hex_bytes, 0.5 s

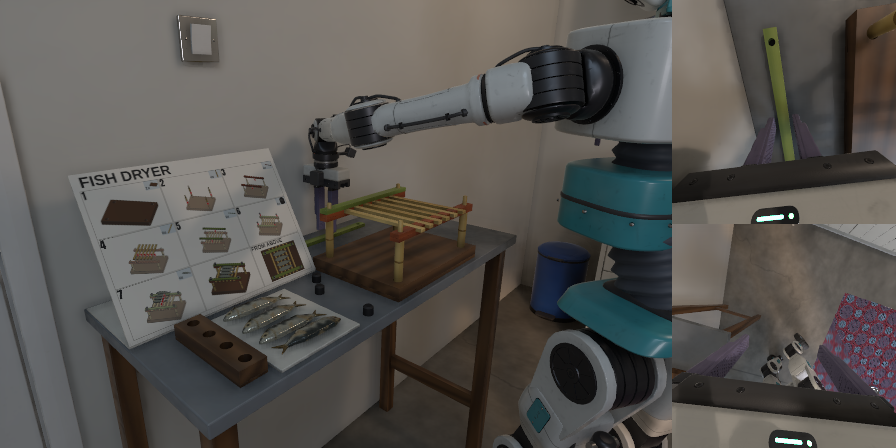R 733 149 1107, 0 100 0, 82 0 -57, 128. L -28 377 1139, 0 100 0, 73 0 -68, 32. Base. Camera 412, 0 31 95, 100 0 0

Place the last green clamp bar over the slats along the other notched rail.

8008008008008008000008337E08E17FE80180FBFB800800800
